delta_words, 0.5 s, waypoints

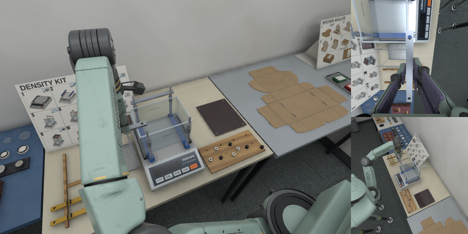R -154 426 323, -1 100 0, 39 0 -92, 14. Base. Camera 1542, 1 76 65, 100 -1 0

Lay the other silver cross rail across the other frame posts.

R right 146 down 7 away 50 tipright 1 close 14 B500500500
